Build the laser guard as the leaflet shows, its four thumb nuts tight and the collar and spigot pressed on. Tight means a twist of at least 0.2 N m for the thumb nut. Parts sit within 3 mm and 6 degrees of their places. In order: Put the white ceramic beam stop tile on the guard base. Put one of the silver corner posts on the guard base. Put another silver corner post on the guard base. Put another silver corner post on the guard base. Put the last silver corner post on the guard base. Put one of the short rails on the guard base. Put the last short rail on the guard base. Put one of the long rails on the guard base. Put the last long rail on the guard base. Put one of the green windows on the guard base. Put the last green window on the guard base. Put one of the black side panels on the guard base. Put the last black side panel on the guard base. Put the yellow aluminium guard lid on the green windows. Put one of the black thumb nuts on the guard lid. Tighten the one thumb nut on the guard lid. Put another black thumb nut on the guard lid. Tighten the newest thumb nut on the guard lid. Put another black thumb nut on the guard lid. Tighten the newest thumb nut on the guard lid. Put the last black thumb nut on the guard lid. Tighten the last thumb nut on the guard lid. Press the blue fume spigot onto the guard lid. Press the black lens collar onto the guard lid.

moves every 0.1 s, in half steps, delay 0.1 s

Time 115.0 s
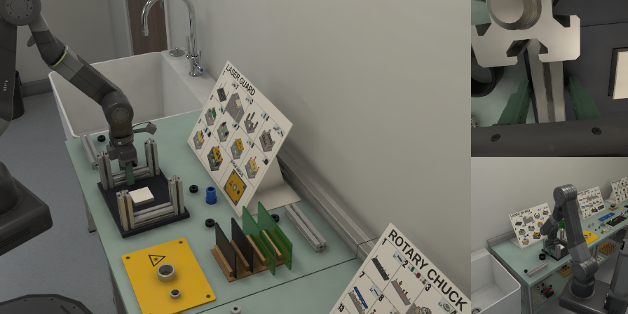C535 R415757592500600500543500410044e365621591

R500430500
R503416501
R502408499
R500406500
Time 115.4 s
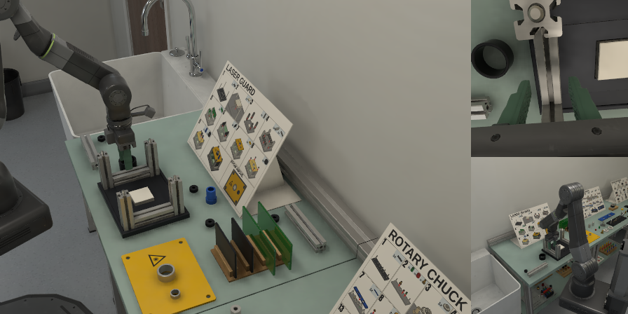C535 R415744592500600500543500410044e354616587

R492414509500502500500
R485426518500506500500
R482452523498518501500
R481476525501528502500
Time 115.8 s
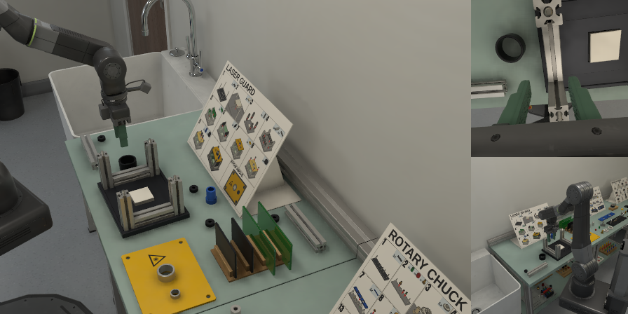C535 R414725594501600500541500409044e340612582

R478490528501532502500
R474496529500534500500
R472500532500534500500
R473500534500534500500
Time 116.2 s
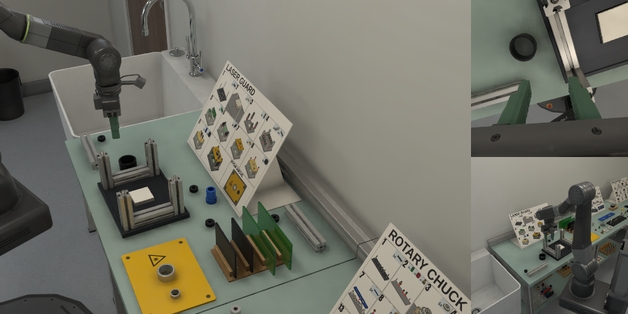C535 R409722601500600500516500401044e335611582

R473498534500534500500
R472498532500532500500
R474498529502532499500
R474500529503534501500
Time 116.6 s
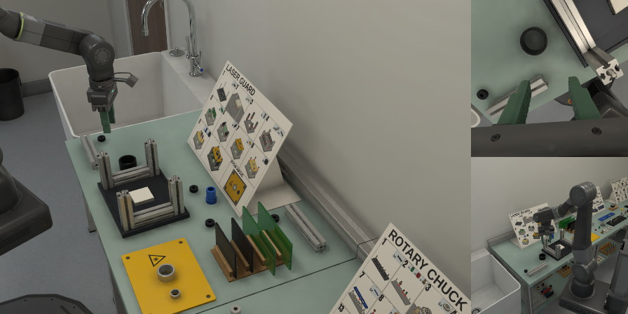C535 R403722608500600499491499400044e332611582

R474500531501534502500
R474502531500532500500
R474500529500532500500
R474498529502534499500
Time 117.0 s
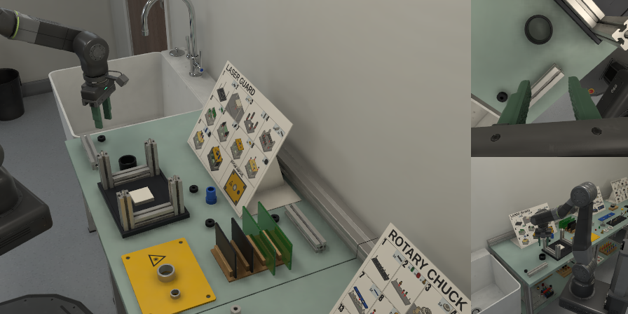C535 R397722614500600500466500406044e330611582

R474500531502534499500
R474502531500532500500
R474504531501532502500
R472508532501534502500
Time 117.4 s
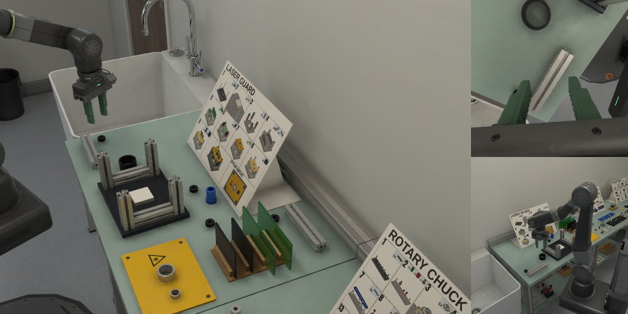C535 R392723621500600500444500417044e328610582

R469518535500534500500
R464528539502532499500
R463532541502532499500
R463534543500534500500
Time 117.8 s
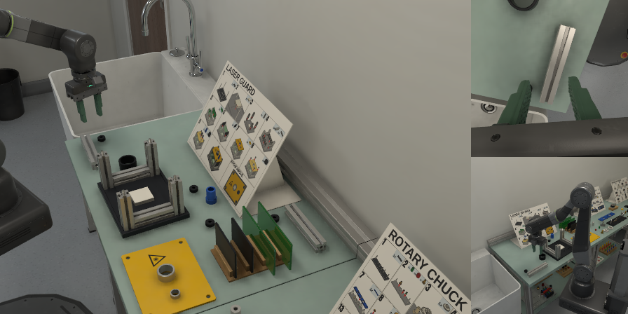C535 R386726628500600500427500432044e328611584

R465534543500534500500
R465536541503532501500
R471540533503526501500
R478546524500520500500
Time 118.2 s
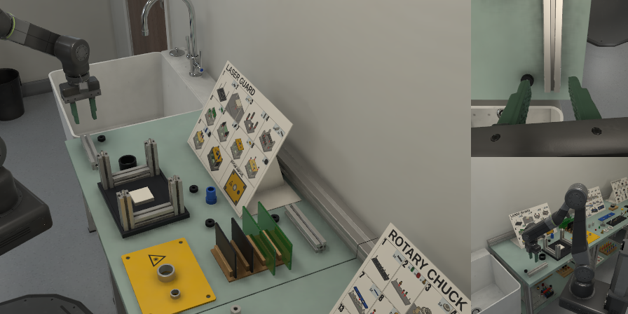C535 R377735638500600500411500454044e330612591

R490542514500512500500
R497534505
R501520497
R501506497
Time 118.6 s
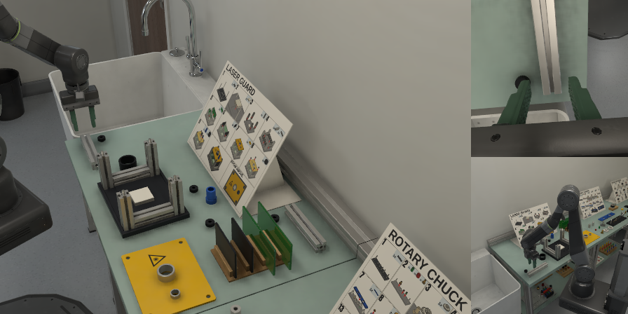C535 R375743641500600500408500461044e334614599

hold
hold
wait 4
R501512496500500500503
R500528494
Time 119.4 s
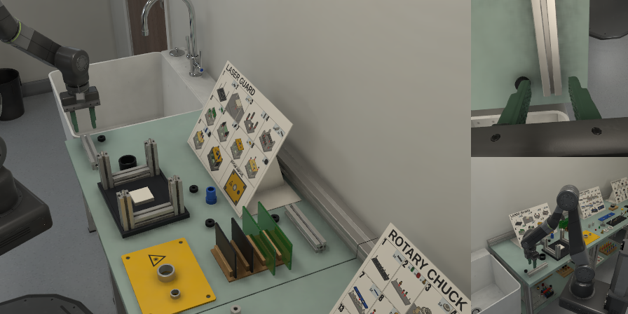C535 R376744641500600500408500461044e334614600

R502544493
R504552492
R503552495500498500495
R501546496
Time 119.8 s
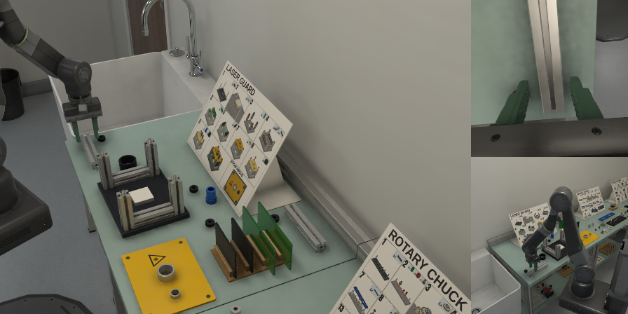C535 R376754640500600500408500461047e338617606

R499534498
R499522498
R499510498
hold
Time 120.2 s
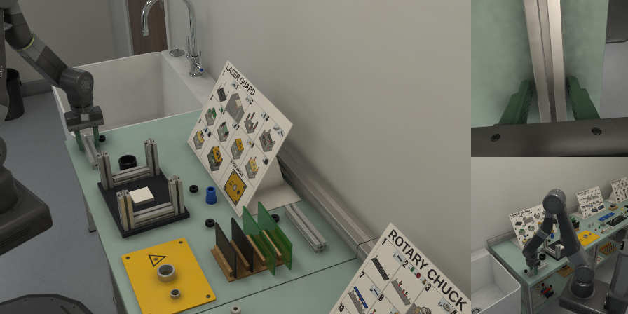C535 R376761639500600500408500460042e343620613

hold
R499498498500500500460
R500500500500500500460
R500500500502500499460
R499500498502500499470
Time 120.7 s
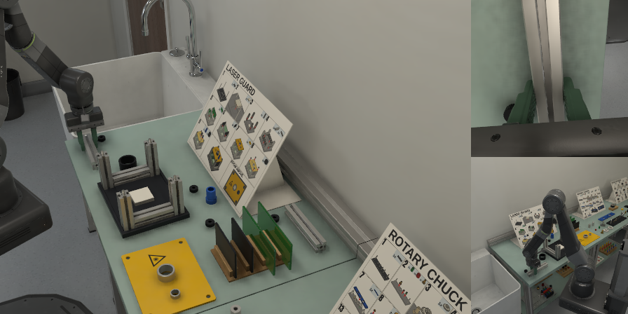C535 R376761639500600500408500460030e343620614

R499500498500500500500
hold
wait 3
R499476498
R497450499
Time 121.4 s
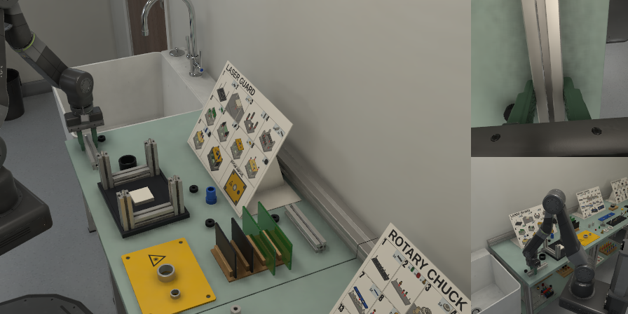C535 R376761639500600500408500460030e343620614

R497422499
R500404500
R499398498
R497402499
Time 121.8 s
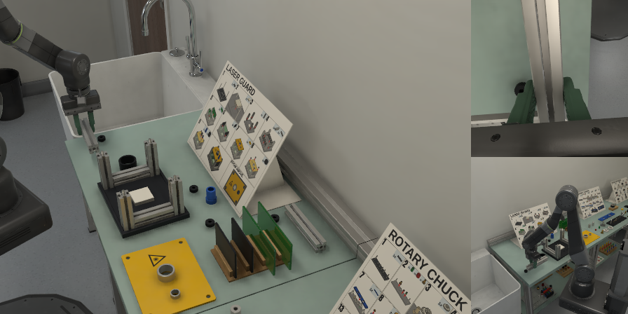C535 R376743639500600500408500460030e335614600

R497404499
R500408494
R514424470
R528444443
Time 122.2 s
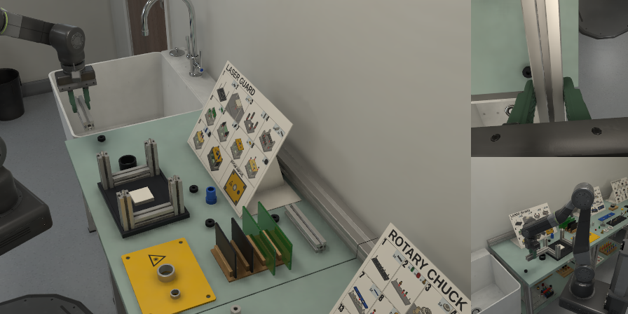C535 R376723638500600500408500460030e326611585

R537470425497500499500
R538490416
R540500414496498499500
R539502412
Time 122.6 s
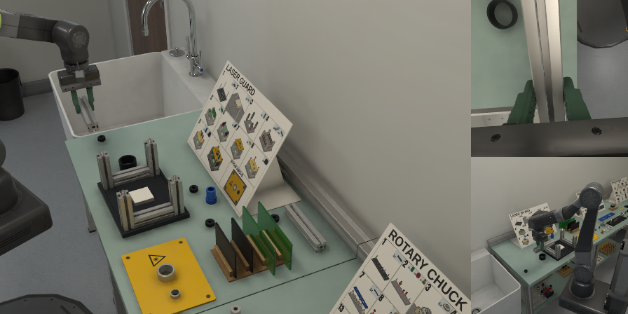C535 R383718624500600500408500460030e321610576

R541504413497498497500
R541502413
R541500411495500497500
R540496409
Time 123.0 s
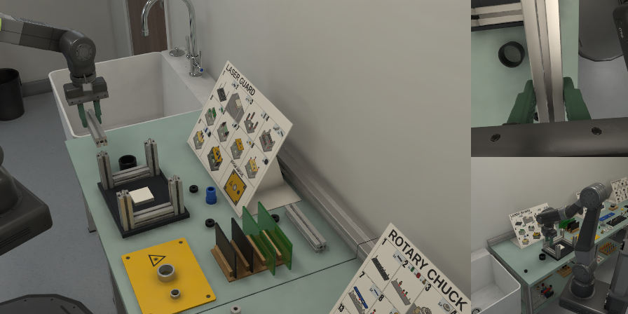C535 R392718606501600499409500458030e320610575

R542498409496498499500
R541500407
R541500411495498497500
R539502418
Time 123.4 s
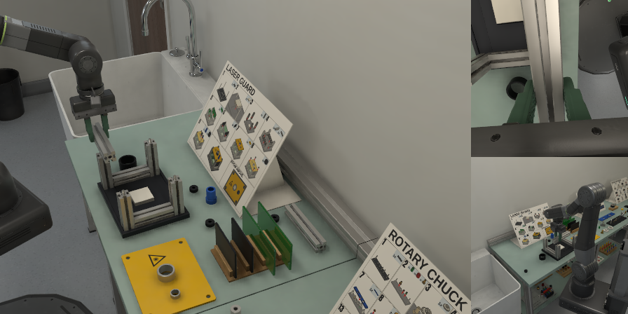C535 R401718586501600498409500458030e323610575

R532518435
R523536455
R511540475
R505534490
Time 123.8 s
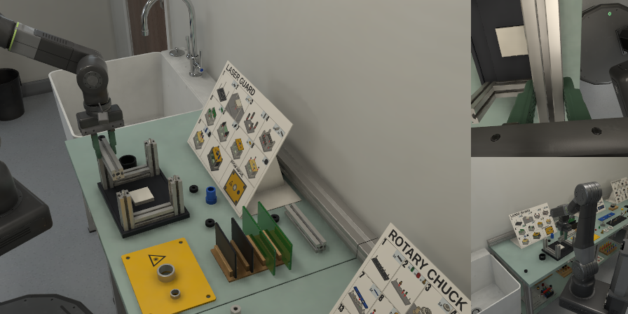C535 R408722572502600496410500457030e331610576

R501520497
hold
hold
hold
hold
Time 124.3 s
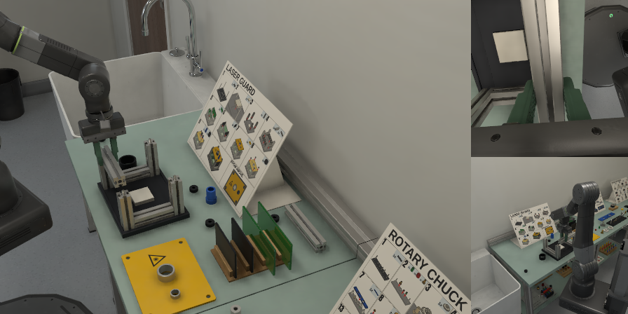C535 R408727570502600496410500457030e335611577

R498498501
R497498503
hold
hold
hold
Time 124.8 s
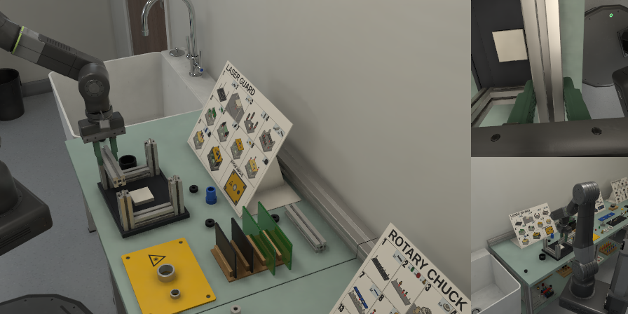C535 R408727571502600496410500457030e335611577

R500504500
R500510500497498499500
R500512500
R498512501
R497508503
